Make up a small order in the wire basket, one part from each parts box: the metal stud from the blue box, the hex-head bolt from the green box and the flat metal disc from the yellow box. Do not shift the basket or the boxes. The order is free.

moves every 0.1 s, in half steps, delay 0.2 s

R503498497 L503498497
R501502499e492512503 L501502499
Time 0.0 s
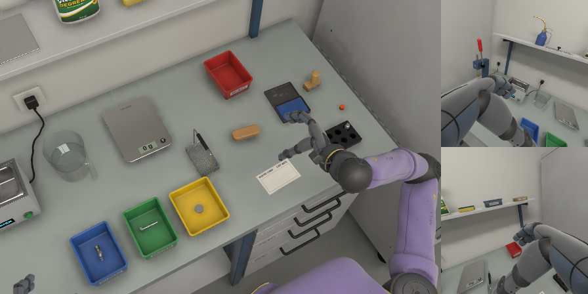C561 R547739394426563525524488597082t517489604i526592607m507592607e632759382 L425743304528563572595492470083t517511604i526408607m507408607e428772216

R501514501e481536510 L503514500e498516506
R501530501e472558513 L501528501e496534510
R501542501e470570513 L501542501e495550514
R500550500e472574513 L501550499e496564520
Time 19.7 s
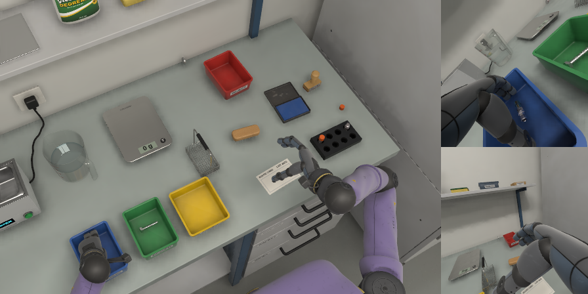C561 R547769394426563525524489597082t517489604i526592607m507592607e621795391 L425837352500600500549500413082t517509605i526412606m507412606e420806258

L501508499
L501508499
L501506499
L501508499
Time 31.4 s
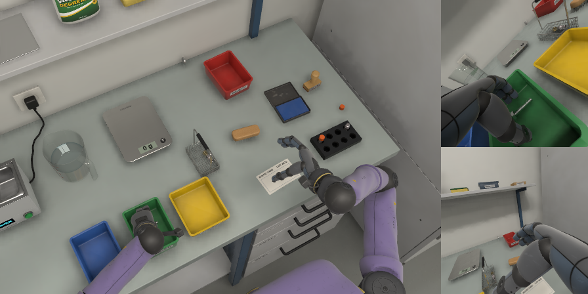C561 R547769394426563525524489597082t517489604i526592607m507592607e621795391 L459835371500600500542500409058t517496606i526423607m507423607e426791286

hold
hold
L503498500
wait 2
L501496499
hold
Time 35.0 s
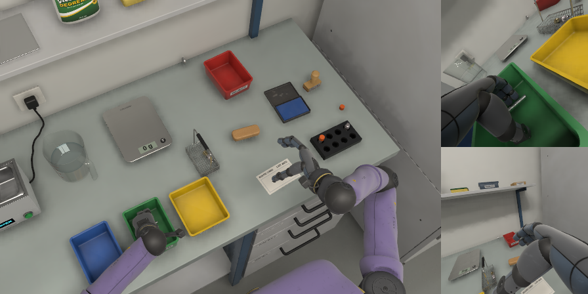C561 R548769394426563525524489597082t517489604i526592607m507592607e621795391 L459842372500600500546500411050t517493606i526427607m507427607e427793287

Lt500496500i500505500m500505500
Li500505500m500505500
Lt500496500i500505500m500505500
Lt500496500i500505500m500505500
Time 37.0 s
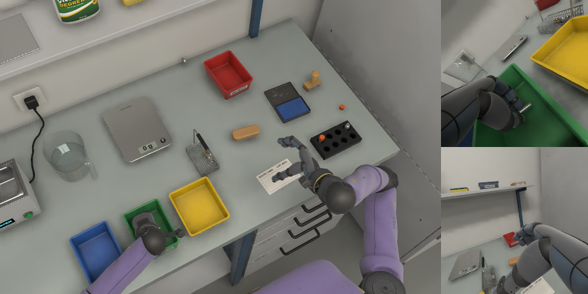C561 R548769394426563525524489597082t517489604i526592607m507592607e621795391 L459842372500600500546500411006t517473606i526452607m507452607e427793287

Lt501486496i500510496m500506498
Lm500506498
hold
hold
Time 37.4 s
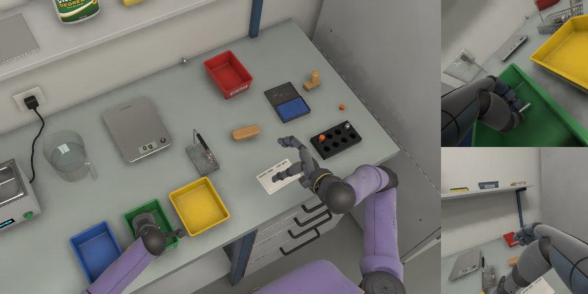C561 R548769394426563525524489597082t517489604i526592607m507592607e621795391 L459842372500600500546500411005t517472606i526452607m507452607e427793287

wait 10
L501480499
L501460499
L501440499
L503432503503500503500
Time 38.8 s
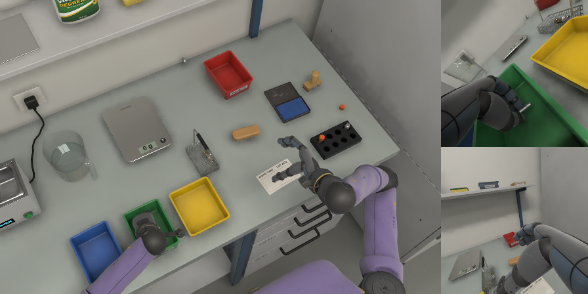C561 R547769394426563525524489597082t517489604i526592607m507592607e621795391 L459840372501600500546500411004t517472606i526452607m507452607e427793287

L516436525513508509500
L530446551526516515500e517482529
L541458568536522513500e519496533
L543470575539526510500e518512532
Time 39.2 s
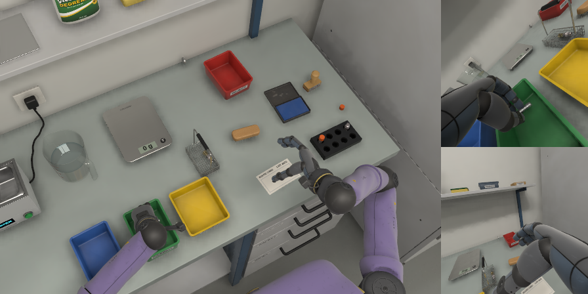C561 R547769394426563525524489597082t517489604i526592607m507592607e621795391 L461828374498600504544505410004t517472606i526452607m507452607e428787288

L541482574539530505500e514524526
L540486573537532498500
L538488571535534491500
L538492571530536487500
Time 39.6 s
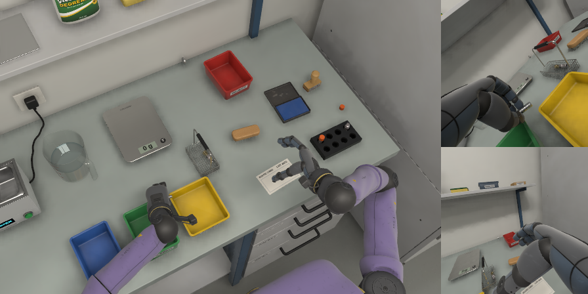C561 R548769394426563525524489597082t517489604i526592607m507592607e621795391 L469821391493594532525533409004t517472606i526452607m507452607e432788295

L537496570527538481500
L537498567524538479500
L537504564518536476500e537498543
L535506557514532478500e546466551
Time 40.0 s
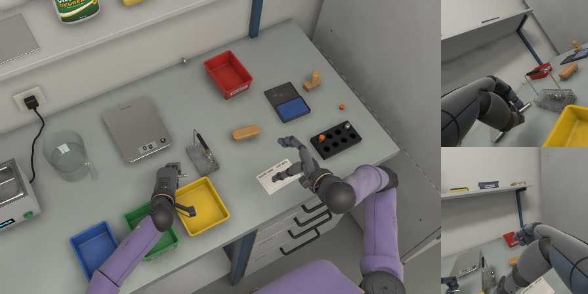C561 R548769394426563525524489597082t517489604i526592607m507592607e621795391 L478819408514584552505552415004t517472606i526452607m507452607e435796300

L525504541513524482500
L516504525508514488500
L508502509504506493500
L504498501
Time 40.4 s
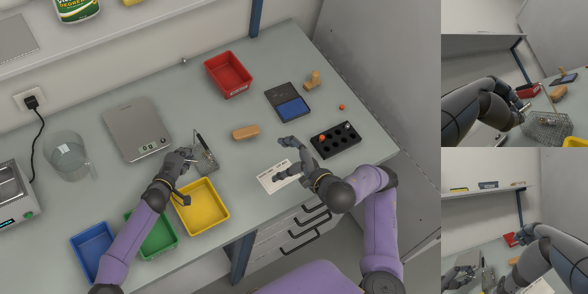C561 R548769394426563525524489597082t517489604i526592607m507592607e621795391 L486821421539574555494561421004t517472606i526452607m507452607e444792309

L503500497500500500500
L501498496
hold
hold
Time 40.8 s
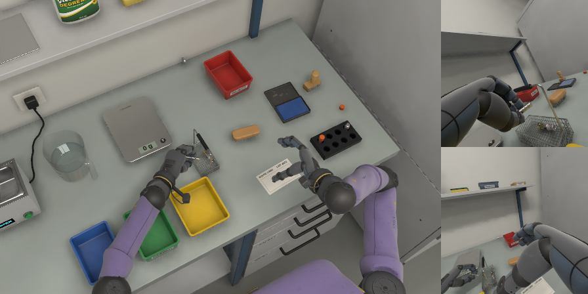C561 R548769394426563525523489597082t517489604i526592607m507592607e621795391 L487821422543572555494563422004t517472606i526452607m507452607e446789312

hold
hold
L502498494
L501498493
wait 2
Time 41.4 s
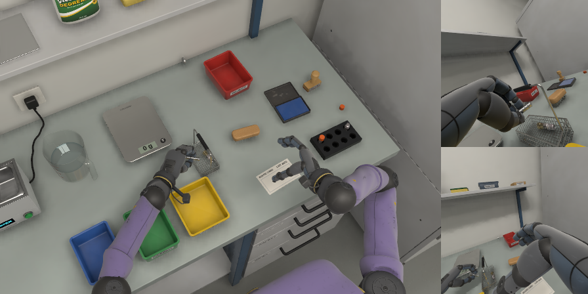C561 R548769394426563525524489597082t517489604i526592607m507592607e621795391 L487821422542572555493562422004t517472606i526452607m507452607e446789312

hold
L511506499497506495500
L511512502494512492500
L507510507493512493500
L512514508491512492500e549492532
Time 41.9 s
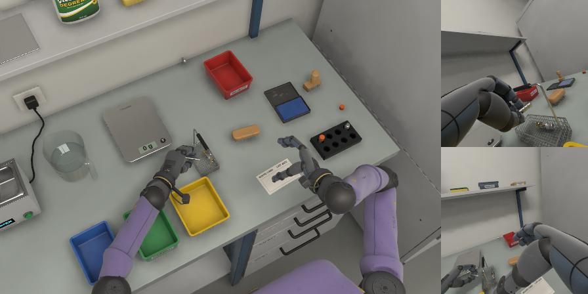C561 R547769394426563525524489597082t517489604i526592607m507592607e621795391 L488822422545572553493562422004t517472606i526452607m507452607e448787313

L519520509491512492500e544516531
L522526511491512492500e544534528
L525526511e534542525
L526528510499502499500e527544518
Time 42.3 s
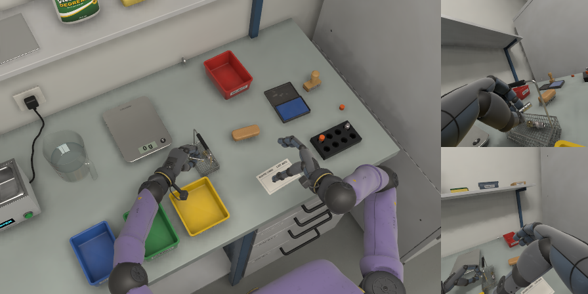C561 R548769394426563525524489597082t517489604i526592607m507592607e621795391 L491826424554572543489557419004t517472606i526452607m507452607e457784319

L523524507e522538514
L519518506e522532511
L513512503e518526510
L513510501t501489497i500507497m500505498e516520509
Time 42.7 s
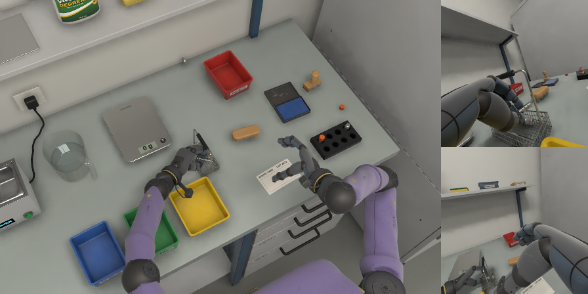C561 R548769394426563525524489597082t517489604i526592607m507592607e621795391 L497833427557572540487555418004t517472606i526452607m507452607e463791322

Lt500496499i500503499m500502499e509514505
Lt500501500i500499500m500499500
Lt500503500i500497500m500497500
Lt500505500i500495500m500495500
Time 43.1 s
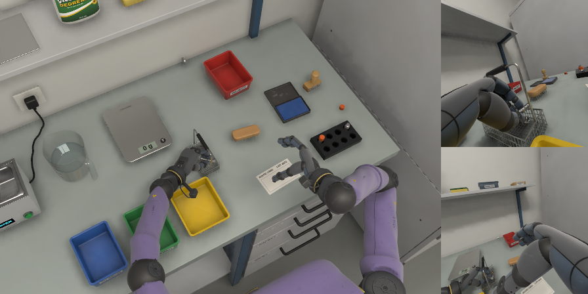C561 R548769394426563525524489597082t517489604i526592607m507592607e621795391 L499835429556572540487555418005t517472606i526452607m507452607e465795324

Lt500505499i500493499m500492499
Lt500502499m500495499
Lt500499500i500497500
Lt500498500
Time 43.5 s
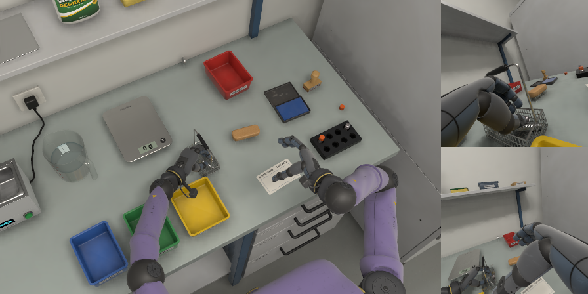C561 R548769394426563525524489597082t517489604i526592607m507592607e621795391 L499835429556572540487555418015t517477606i526447607m507447607e465795323

hold
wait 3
L490486491
L481476486
L473466482
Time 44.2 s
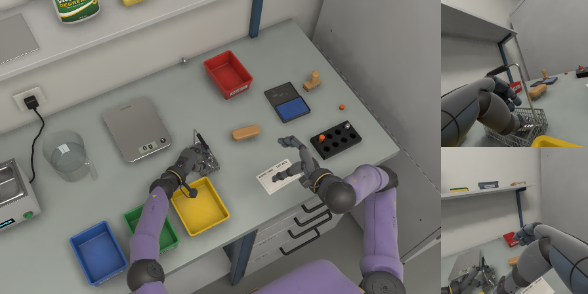C561 R548769394426563525524489597082t517489604i526592607m507592607e621795391 L499835429556572540487555418016t517476606i526444606m507444606e465795323

L472462478t500506500i500494500m500494500e469478483
L469458472499496507500t500518500i500482500m500482500e459468474
L465454467497488516500t500529500i500473501m500474501e455448466
L466446457496480526500t500529499i500470500m500477501
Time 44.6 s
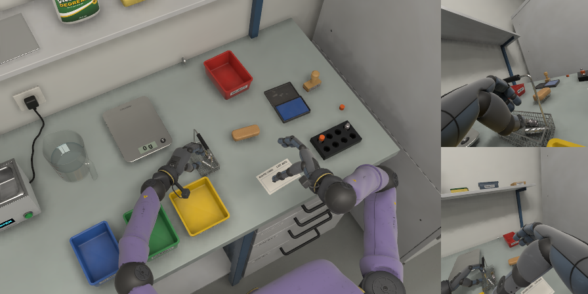C561 R548769394426563525523489597082t517489604i526592607m507592607e621795391 L493828425556573540487555418022t517478606i526441607m507441607e459790320

L467444447494474534500m500481499
L465444440494470537500t500510498m500488499
L466446435494468537500
L465444431492466536500e525390450
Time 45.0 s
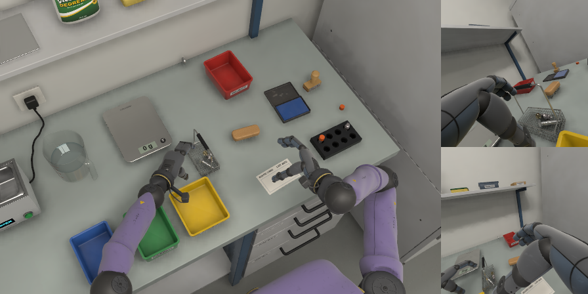C561 R548769394426563525523489597082t517489604i526592607m507592607e621795391 L485817416532584545490550414081t517508605i526412607m507412607e449773310

L460438427492466536500e525402445
L455438421493468529500e505430437
L454436416496470520500e476462431
L455436415498476509500e450494424
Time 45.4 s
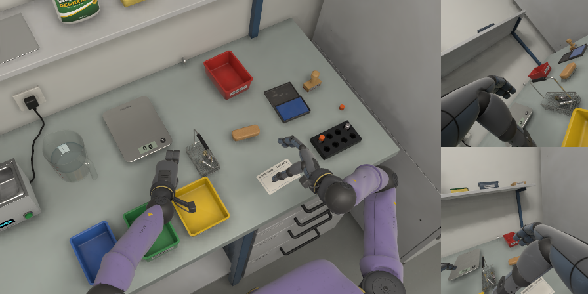C561 R548769394426563525523489597082t517489604i526592607m507592607e621795391 L476805401497589545500545411083t516511604i526408607m507408607e451750297

L454434416500482500500e434520420
L455438421501488493500e438526419
L460444427502492489500e451524422
L471458445504496490500e462526440
